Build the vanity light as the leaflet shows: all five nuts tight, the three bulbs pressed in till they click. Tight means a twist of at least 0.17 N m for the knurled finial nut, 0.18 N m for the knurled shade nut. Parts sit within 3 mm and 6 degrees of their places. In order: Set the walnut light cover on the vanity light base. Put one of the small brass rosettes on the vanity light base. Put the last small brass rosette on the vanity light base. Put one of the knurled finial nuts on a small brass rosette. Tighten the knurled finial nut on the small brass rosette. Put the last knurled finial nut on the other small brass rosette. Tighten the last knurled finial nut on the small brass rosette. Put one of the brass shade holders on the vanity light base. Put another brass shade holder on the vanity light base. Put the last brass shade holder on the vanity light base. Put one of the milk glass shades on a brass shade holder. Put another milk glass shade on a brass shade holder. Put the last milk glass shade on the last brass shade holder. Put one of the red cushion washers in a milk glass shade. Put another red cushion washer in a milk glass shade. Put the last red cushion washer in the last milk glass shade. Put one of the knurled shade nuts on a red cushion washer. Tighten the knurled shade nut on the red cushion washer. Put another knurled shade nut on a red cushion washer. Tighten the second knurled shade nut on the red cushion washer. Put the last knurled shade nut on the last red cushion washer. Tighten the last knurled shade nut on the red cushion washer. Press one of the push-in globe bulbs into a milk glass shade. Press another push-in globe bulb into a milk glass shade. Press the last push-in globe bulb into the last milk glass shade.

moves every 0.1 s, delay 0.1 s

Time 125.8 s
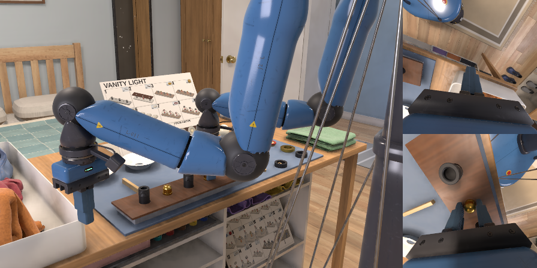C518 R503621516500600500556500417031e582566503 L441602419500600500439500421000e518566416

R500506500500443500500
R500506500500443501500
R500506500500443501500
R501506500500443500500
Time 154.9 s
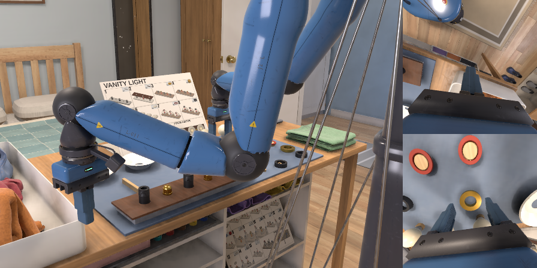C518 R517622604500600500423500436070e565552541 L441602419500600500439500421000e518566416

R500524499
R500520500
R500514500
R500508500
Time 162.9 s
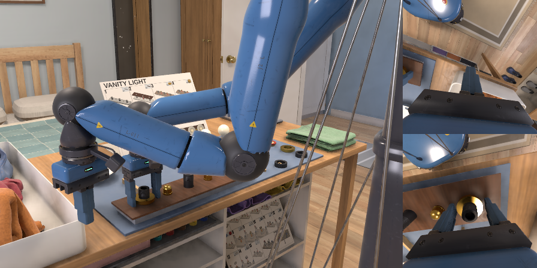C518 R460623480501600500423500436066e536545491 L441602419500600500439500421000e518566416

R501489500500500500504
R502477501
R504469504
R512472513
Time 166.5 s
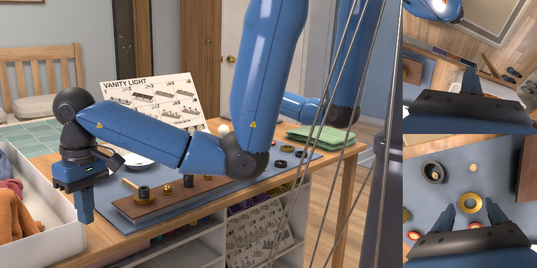C518 R543625564501600500423500436070e594567502 L441602419500600500439500421000e518566416

R500514500
hold
hold
R500505500500500500460
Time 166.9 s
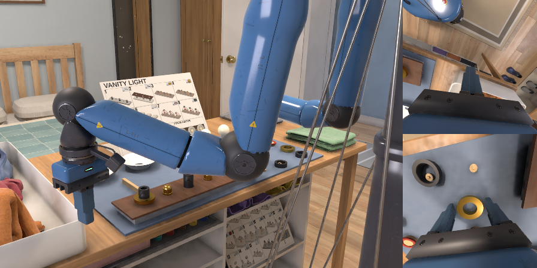C518 R543629564501600500423500436070e594567502 L441602419500600500439500421000e518566416

R500505500500500500460
R500506500500500500460
R500506500
R500506500500500500460
R500506500500500500490
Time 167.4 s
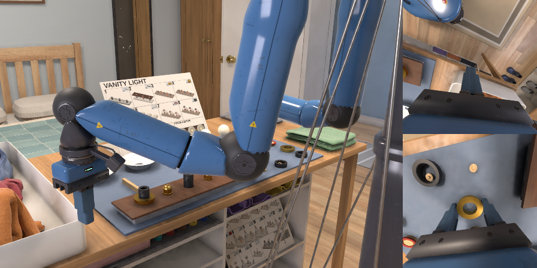C518 R543629564501600500423500436055e594567502 L441602419500600500439500421000e518566416

R500505500500500500490
R500505500500500500490
hold
R500506500
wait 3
R500498500
R500489500
R500478499
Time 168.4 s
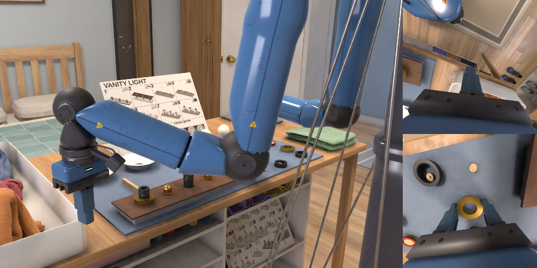C518 R543628564501600500423500436055e594567502 L441602419500600500439500421000e518566416

R497470497
R488471489500500500500
R479477482
R471489474
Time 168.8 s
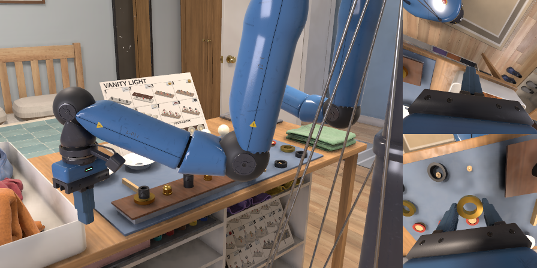C518 R541614562500600500423500436055e593567503 L441602419500600500439500421000e518566416

R464500468
R459505464
R456506462
R455507460
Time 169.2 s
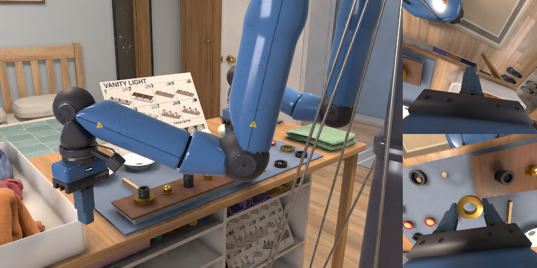C518 R526609548501600501423501436055e590567504 L441602419500600500439500421000e518566416

R454507460
R454506460
R454506460
R457506463
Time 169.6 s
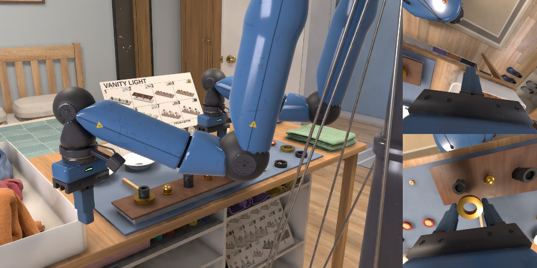C518 R506609531501600501423501436055e580566505 L441602419500600500439500421000e518566416

R461506466
R468506471
R475506478
R483506486
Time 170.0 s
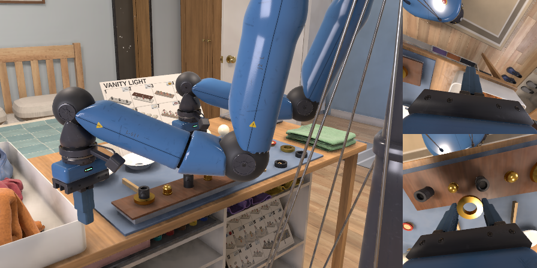C518 R489610516501600501423501436055e567562504 L441602419500600500439500421000e518566416

R490505492
R495505496
hold
hold
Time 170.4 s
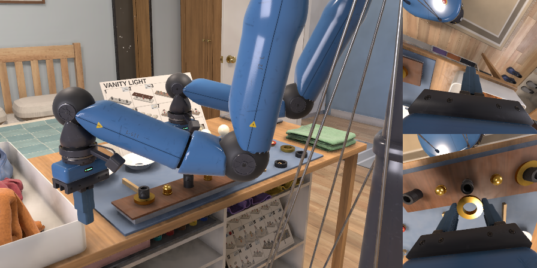C518 R483610511501600500423501436055e562561503 L441602419500600500439500421000e518566416

hold
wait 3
R504507496
R508508491
R511508487
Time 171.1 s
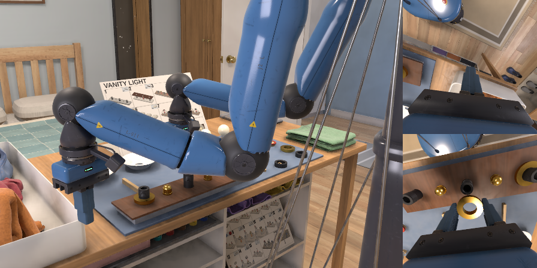C518 R484610510500600500423500436055e563561503 L441602419500600500439500421000e518566416

R513509485
R511511488
R506513493
R502513497
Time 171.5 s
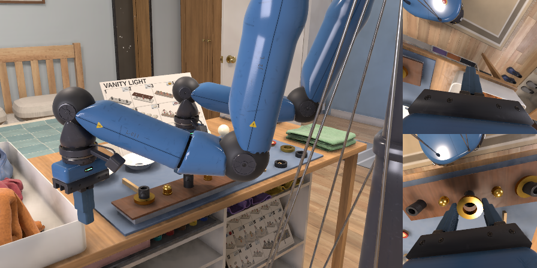C518 R489611505500600500423500436055e568563501 L441602419500600500439500421000e518566416

R501512499
R500509500
R500507500
hold
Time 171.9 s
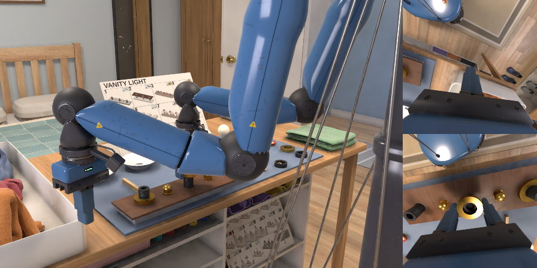C518 R489614504501600500423500436055e569563501 L441602419500600500439500421000e518566416

hold
R500510500
R500515500
R500520500
R500523500
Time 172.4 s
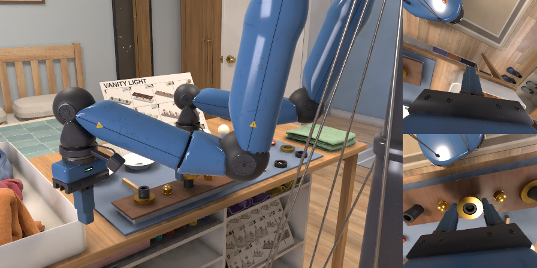C518 R489616504500600500423500436055e569563501 L441602419500600500439500421000e518566416

R500520500
R500514500
R501510500
hold
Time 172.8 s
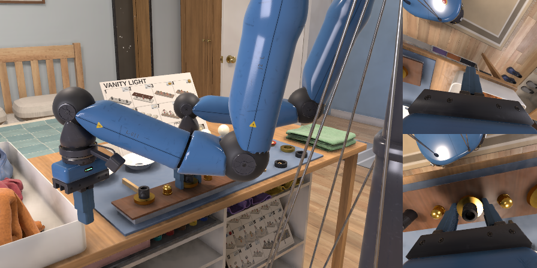C518 R489622504500600500423500436055e569563501 L441602419500600500439500421000e518566416

hold
R500506500500500500514
R500506500500500500511
hold
hold
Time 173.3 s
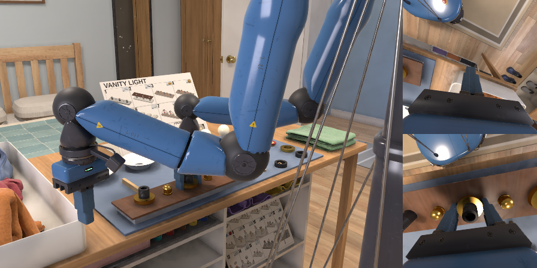C518 R489623504500600500423500436058e569563501 L441602419500600500439500421000e518566416

hold
hold
hold
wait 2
R500498500
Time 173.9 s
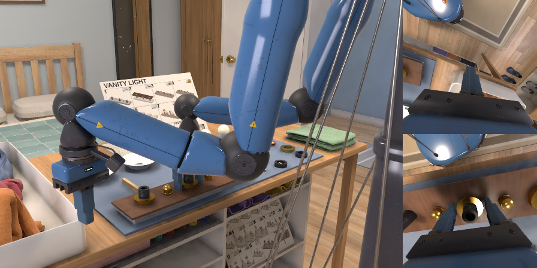C518 R489623504500600500423500436066e569563501 L441602419500600500439500421000e518566416

R500490500500500500504
R501479500
R504470503
R511472511
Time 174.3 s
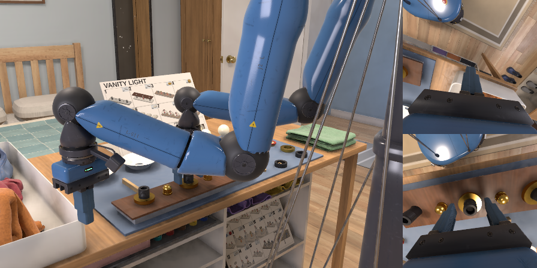C518 R489616504500600500423500436066e569563501 L441602419500600500439500421000e518566416

R520482520
R529495529
R534506534
R539511538
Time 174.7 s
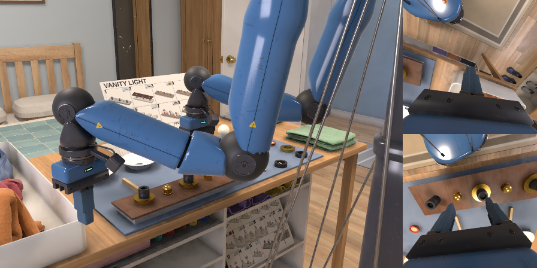C518 R498605512500600500423500436070e575565503 L441602419500600500439500421000e518566416

R542513541
R543513542
R543513542
R543514543
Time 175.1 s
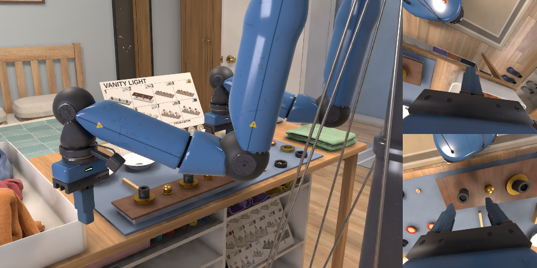C518 R515607530500600499423500436070e589567503 L441602419500600500439500421000e518566416

R542514543
R542513542
R543513542
R543513543
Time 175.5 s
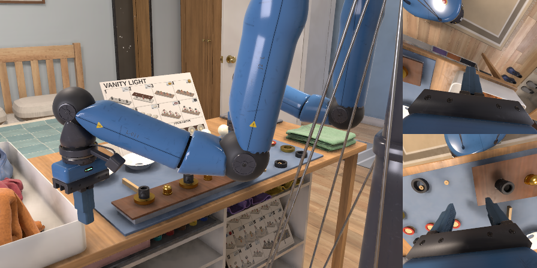C518 R534611549500600499423499436070e596567500 L441602419500600500439500421000e518566416

R543513543
R543513543
R542513543
R542513543
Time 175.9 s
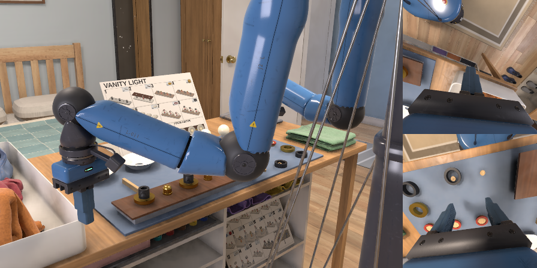C518 R553614567500600499423499436070e595567501 L441602419500600500439500421000e518566416

R542513542
R541513540
R538512538
R531511531
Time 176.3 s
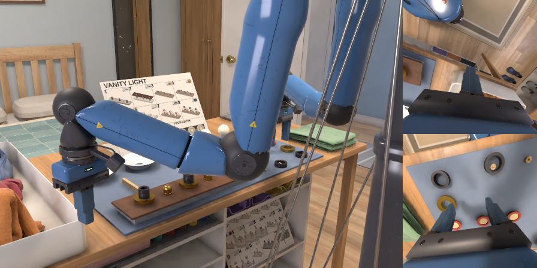C518 R571617586500600499423499436070e593567509 L441602419500600500439500421000e518566416

R522510523
R513512514
R506515506
R502512502
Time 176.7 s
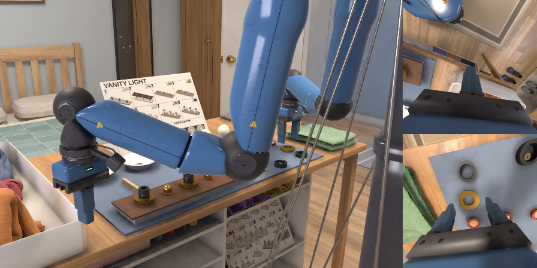C518 R582619596500600500423500436070e593566517 L441602419500600500439500421000e518566416

hold
hold
hold
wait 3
R500515499
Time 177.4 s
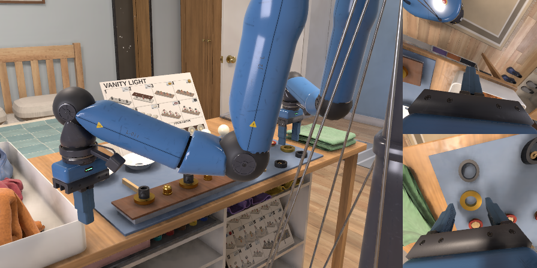C518 R582621597500600500423500436070e593565517 L441602419500600500439500421000e518566416

R499524499
R499524499
R500520500
R500514500
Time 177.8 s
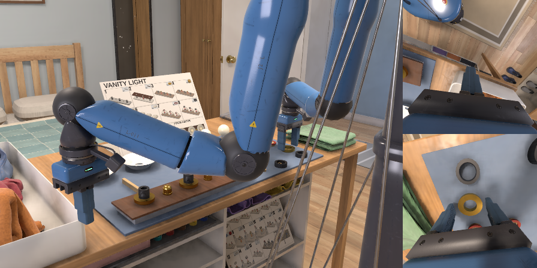C518 R582627596500600500423500436070e593566517 L441602419500600500439500421000e518566416

hold
hold
R500506500500500500460
R500506500500500500460
R500506500500500500460
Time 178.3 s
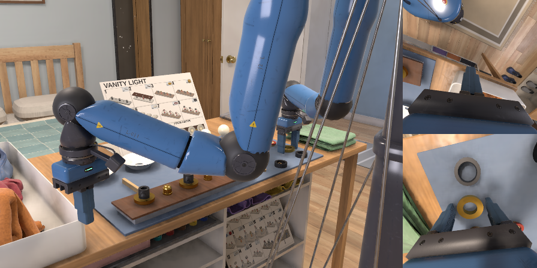C518 R582629596500600500423500436070e593565517 L441602419500600500439500421000e518566416

R500506500500500500460
R500506500500500500490
R500506500500500500490
R500506500500500500490
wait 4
R497503497
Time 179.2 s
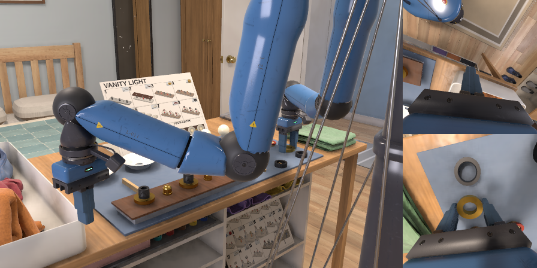C518 R582629596500600500423500436055e593565517 L441602419500600500439500421000e518566416

R493500493
R484498486
R474496478
R465495469
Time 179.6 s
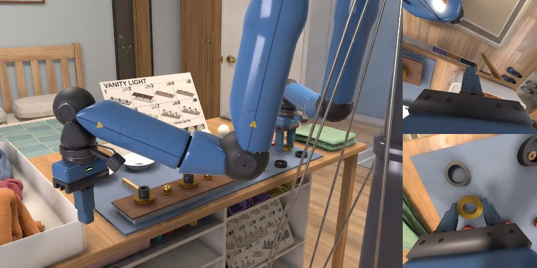C518 R576626592501600500423501436055e593566514 L441602419500600500439500421000e518566416

R459493463
R456493461
R455493461
R455493461
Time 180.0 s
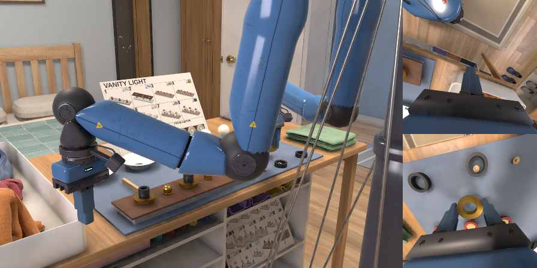C518 R558621575501600501423501436055e593567505 L441602419500600500439500421000e518566416

R455493461
R455492461
R455492461
R455492462
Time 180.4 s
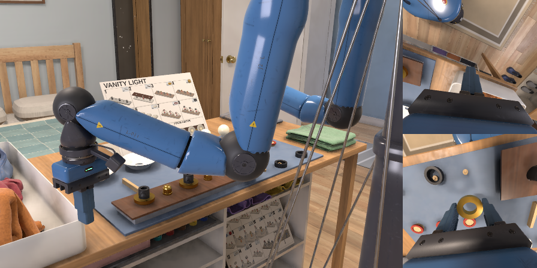C518 R538615558501600501423501436055e594567502 L441602419500600500439500421000e518566416

R456493463
R460494466
R465495470
R472498477
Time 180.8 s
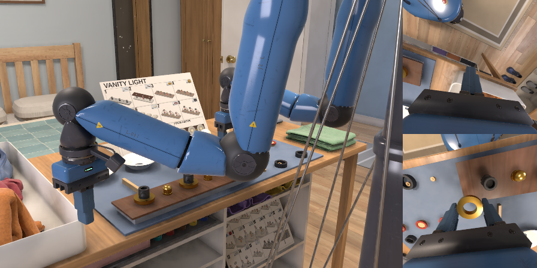C518 R520609542501600501423501436055e589567504 L441602419500600500439500421000e518566416

R480501483
R488507490
R494512496
R498511499
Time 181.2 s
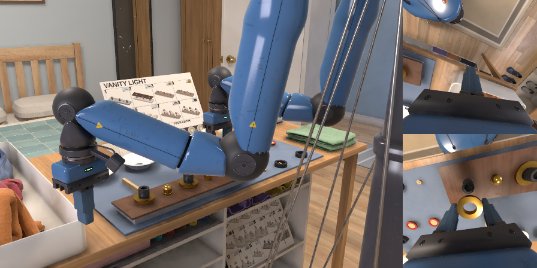C518 R512609535501600500423501436055e584566505 L441602419500600500439500421000e518566416

hold
hold
hold
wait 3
R503506496
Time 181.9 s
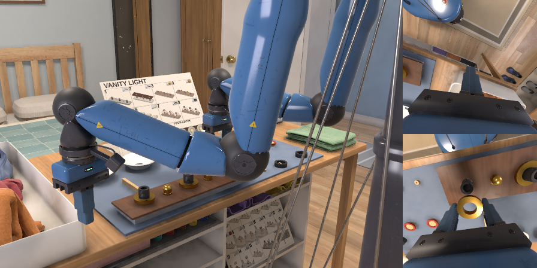C518 R512610535500600500423500436055e584566505 L441602419500600500439500421000e518566416

R507507491
R511509487
R513509485
R511511488
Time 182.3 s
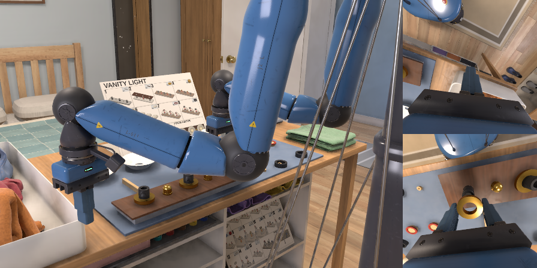C518 R516611531500600500423500436055e588567503 L441602419500600500439500421000e518566416

R506513493
R502513497
R501512499
R500510500
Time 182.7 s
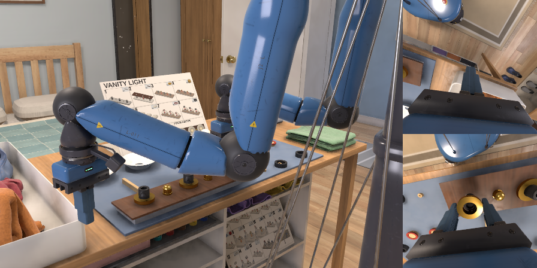C518 R518613528500600500423500436055e592567501 L441602419500600500439500421000e518566416

hold
hold
hold
R500510500
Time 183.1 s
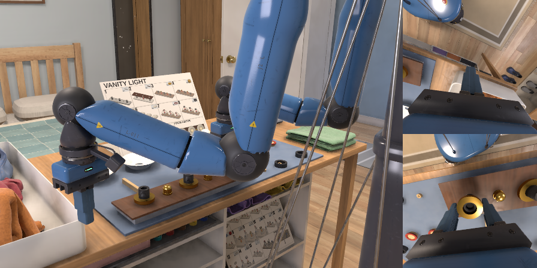C518 R518614528500600500423500436055e592567501 L441602419500600500439500421000e518566416

R500515500
R500520499
R500523500
R501520500
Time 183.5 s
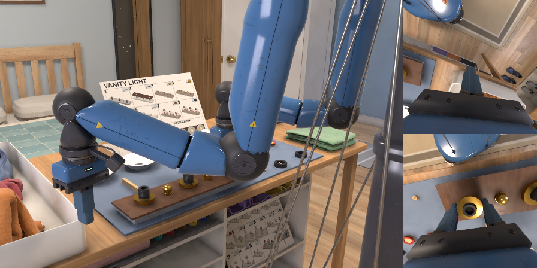C518 R518619528501600500423500436055e593567501 L441602419500600500439500421000e518566416

R501514500
R500510500
hold
hold
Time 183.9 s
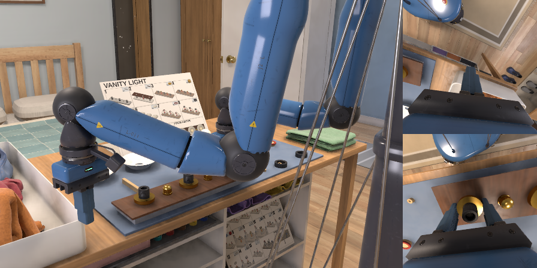C518 R518623528500600500423500436055e593567501 L441602419500600500439500421000e518566416

R500506500500500500514
R500506500500500500511
hold
hold
hold
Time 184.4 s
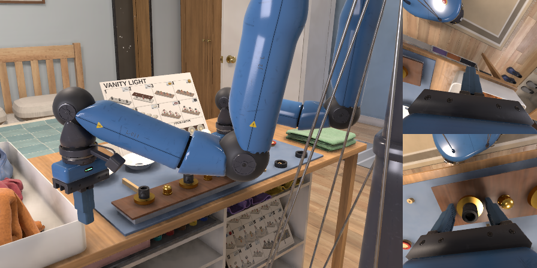C518 R518623528500600500423500436066e593567501 L441602419500600500439500421000e518566416

hold
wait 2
R500499500
R500490500500500500460
R500478500500501501460
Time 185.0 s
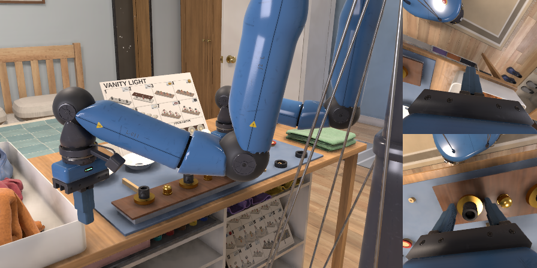C518 R518621528500600500423500436066e593567501 L441602419500600500439500421000e518566416

R498470500498502502460
R490470504495506506500
R481476509493510510460
R472491515492512511466
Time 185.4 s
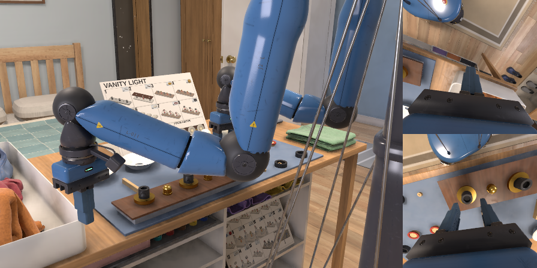C518 R516607529495600497420494440048e591567502 L441602419500600500439500421000e518566416

R464506520492512513500
R456515525492514516500
R450519528492516518500
R448520530492517519500
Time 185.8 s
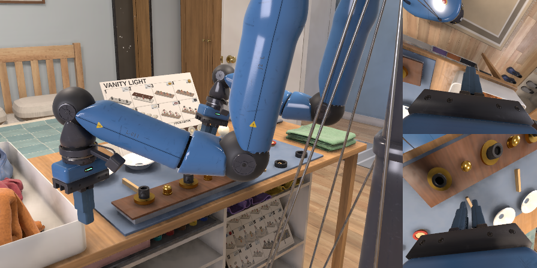C518 R497606539470594487414467462014e584566506 L441602419500600500439500421000e518566416

R449520531494517520500
R451519530496516520500
R455517528497515519500
R464515523498513516500
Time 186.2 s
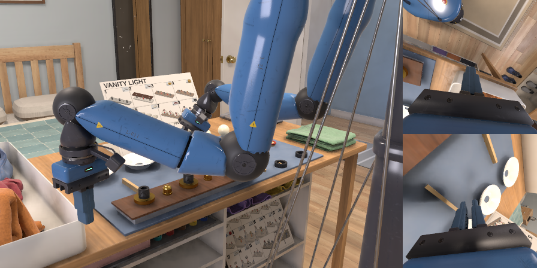C518 R475612552441580489421440487014e577564513 L441602419500600500439500421000e518566416

R474514517500509512500
R485515510501506507500
R494515504500503503500
R499512500500501502500
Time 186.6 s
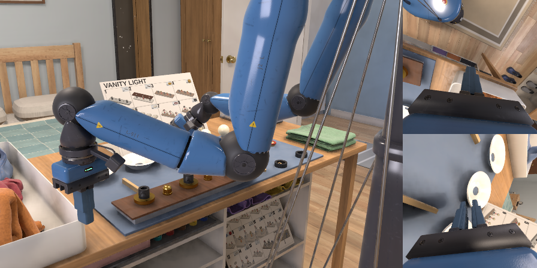C518 R465616559429570496430429497014e572562516 L441602419500600500439500421000e518566416

R500508500
hold
R500506500
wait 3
R495511498
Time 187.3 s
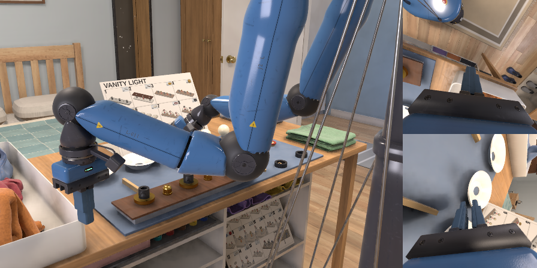C518 R465617559428569497431428497014e572562517 L441602419500600500439500421000e518566416

R489516497
R485519498
R485520499
R488517499
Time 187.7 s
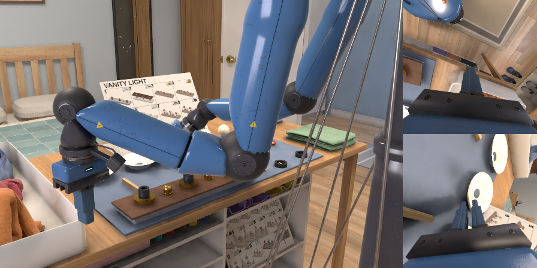C518 R461621558428569496431428497014e567561518 L441602419500600500439500421000e518566416

R492513499
R496510500
hold
hold
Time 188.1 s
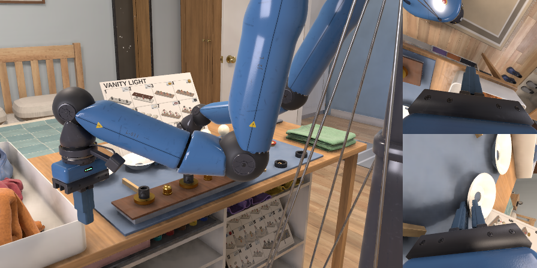C518 R456625558428569497431428497014e563559520 L441602419500600500439500421000e518566416

R500505500500500500486
hold
hold
hold
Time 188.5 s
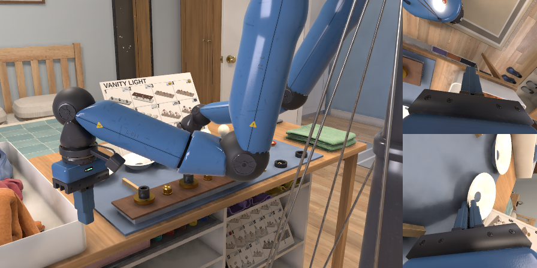C518 R456625558428569497431428497006e563559520 L441602419500600500439500421000e518566416

hold
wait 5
R502502497
R505499492
R512496483
